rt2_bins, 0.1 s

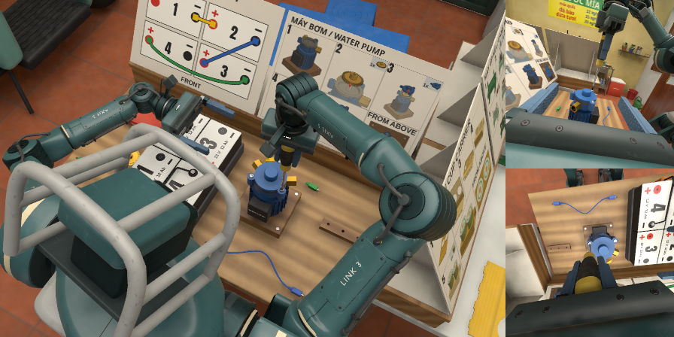R 438 -61 309, 0 -1 -100, -12 99 -1, 29. L 466 128 244, 0 -100 0, -100 0 0, 110. Base. Camera -98 -231 1163, 48 22 -85, 47 -88 3

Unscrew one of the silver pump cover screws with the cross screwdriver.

0 128 128 128 128 128 133 255 128 128 128 128 128 128 0 128 128 128
